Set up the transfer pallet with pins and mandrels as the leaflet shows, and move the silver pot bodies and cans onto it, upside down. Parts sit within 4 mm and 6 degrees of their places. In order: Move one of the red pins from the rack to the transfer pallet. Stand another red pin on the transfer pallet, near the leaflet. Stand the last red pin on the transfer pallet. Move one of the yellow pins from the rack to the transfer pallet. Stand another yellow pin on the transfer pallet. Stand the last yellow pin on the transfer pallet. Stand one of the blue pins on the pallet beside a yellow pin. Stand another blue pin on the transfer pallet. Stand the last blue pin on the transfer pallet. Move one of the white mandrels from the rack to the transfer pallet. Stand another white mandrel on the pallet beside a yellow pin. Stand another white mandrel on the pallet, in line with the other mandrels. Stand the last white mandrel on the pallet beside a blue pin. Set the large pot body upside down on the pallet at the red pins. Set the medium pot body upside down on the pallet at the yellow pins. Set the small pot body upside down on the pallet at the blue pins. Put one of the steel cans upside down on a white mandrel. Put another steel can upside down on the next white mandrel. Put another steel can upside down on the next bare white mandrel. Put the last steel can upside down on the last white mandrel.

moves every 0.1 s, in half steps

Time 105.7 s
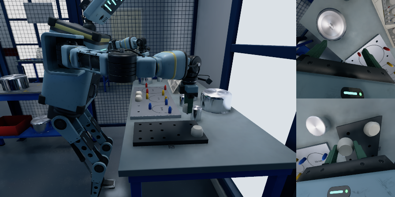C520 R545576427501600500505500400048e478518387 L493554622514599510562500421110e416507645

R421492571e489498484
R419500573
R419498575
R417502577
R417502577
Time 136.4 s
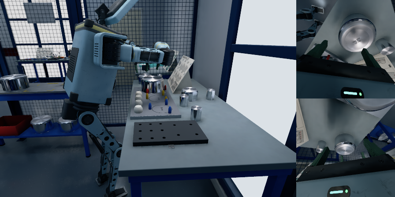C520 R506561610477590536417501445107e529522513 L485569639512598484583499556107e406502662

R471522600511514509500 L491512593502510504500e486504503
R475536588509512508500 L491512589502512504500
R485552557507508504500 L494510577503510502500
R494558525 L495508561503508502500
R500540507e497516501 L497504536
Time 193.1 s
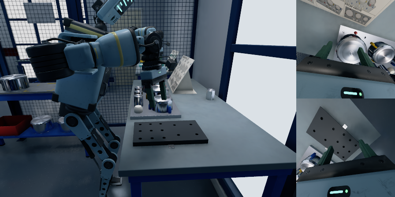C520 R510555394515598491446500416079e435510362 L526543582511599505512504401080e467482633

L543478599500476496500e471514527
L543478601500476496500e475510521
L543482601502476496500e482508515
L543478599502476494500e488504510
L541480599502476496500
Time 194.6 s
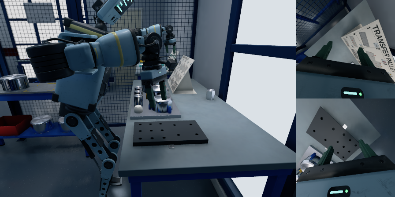C520 R510555394515598491446500416079e435510362 L556528656515598513568499427080e474486629

hold
hold
L500500500
B500500497
B500499489
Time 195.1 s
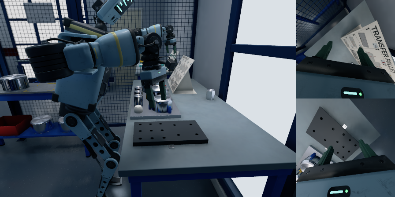C520 R509555393515598491446500416079e434510362 L557528655516598514567500426080e475486628

B500498476
B499496463
B499495452
B498495442
B498494434
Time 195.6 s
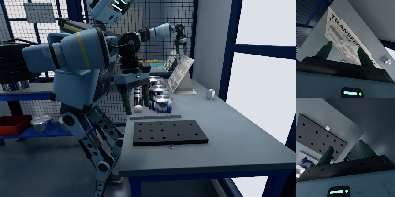C520 R488556376513598488432500426079e412510358 L580528626518598511554500416080e491486616

B498493428
B498493425
B498493424
B498493424
B498493427
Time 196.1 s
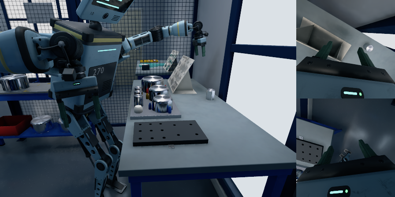C520 R447555356509598485414500448079e369510360 L605528570520598506528500404080e517486585

B498494432
B499495440
B499496449
L501500502500500500500 B499496460
B499497471
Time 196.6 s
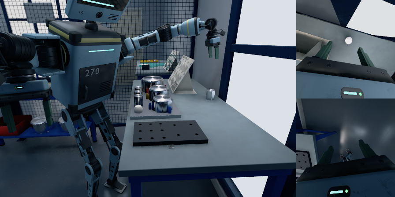C520 R416555349506598484406500466079e338510369 L613528529521598502509500400080e531486558

B500498484
hold
hold
hold
hold
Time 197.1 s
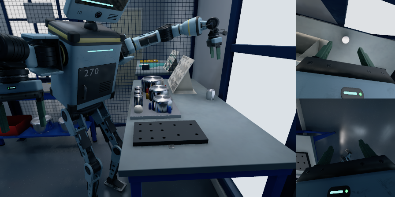C520 R413555349506598484405500467079e334510371 L613528525521598501507500400080e532486555

hold
L500500500
hold
hold
hold
L499530498
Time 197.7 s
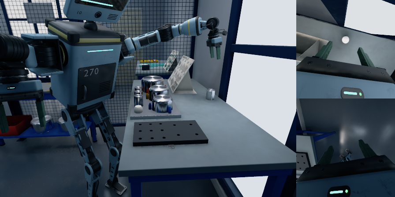C520 R413555349506598484405500467079e334510371 L613528525521598501507500400080e532486555

L499564496
L499584496
L499584496500502500500
L498586494
L498586494
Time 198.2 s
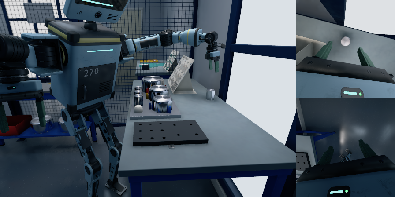C520 R413555349506598484405500467079e334510371 L613551524521598502506500400080e533494559

L498588494
L498588494
L498586497498502501500
L498586497e504532495
L499586496e505530486
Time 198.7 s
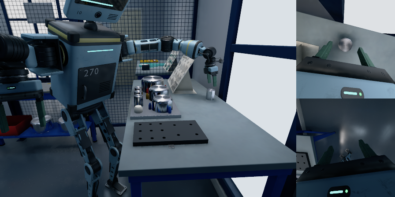C520 R413555349506598484405500467079e334510371 L612574522520598501505500400080e535504559

L499584496
L498576497
L499564498
L500538500
hold
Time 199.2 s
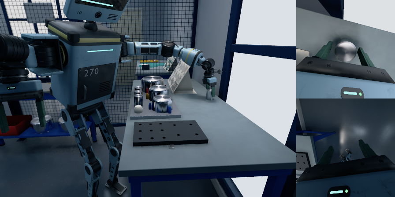C520 R413555349506598484405500467079e334510371 L612590522520598501505500400080e536512555

hold
L500500500
hold
hold
hold
L500500500500500500469
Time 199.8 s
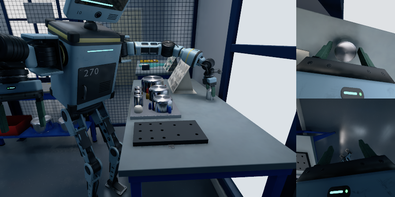C520 R413555349506598484405500467079e334510371 L612590522521598501505500400080e536512555

hold
hold
hold
hold
hold
L492486496500502500492
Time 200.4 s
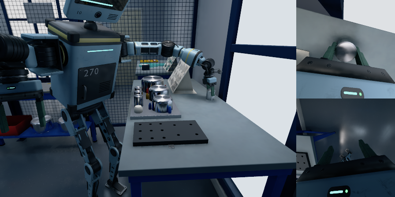C520 R413555349506598484405500467079e334510371 L612590522520598501505500400055e536512555

L479460488500504500500
L456446478500508500500
L429454469500514500500
L412466459500516500500
L408470454501516502500
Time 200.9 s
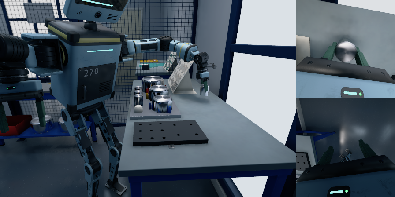C520 R413555349506598484405500467079e334510371 L595579514521598499494500400055e533503566

L408472454501516502500e489474526
L408472454500516503500e490474520
L405472454498516501500e492478513
L405472454500516500500
L408470454501518502500
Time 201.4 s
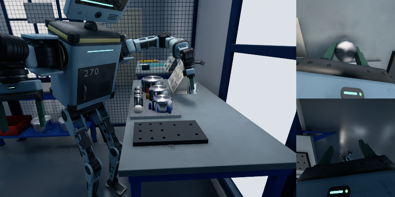C520 R413555349506598484405500467079e334510371 L570571501521598496479500402055e530497572

L408472454501518502500
L407472453500516503500
L407472453500516503500e502474479
L408472454500516500500
L408472454500516500500
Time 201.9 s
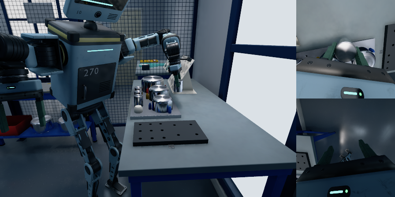C520 R413555349506598484405500467079e334510371 L545563488520598493464500407055e531491568

L408474454501516502500
L410470453498516501500
L408472454498518501500e499468446
L406472455501518502500e497460440
L408472454501516502500
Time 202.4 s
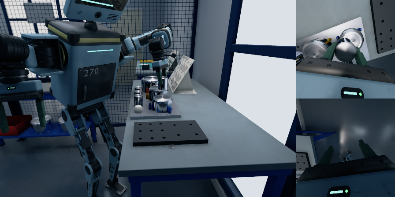C520 R413555349506598484405500467079e334510371 L520555476518598490450500413055e531484554

L408472454500516500500
L408474454500516500500
L407476453498516501500e484468422
L408492454498516501500e480472417
L413518458500518500500e481486412
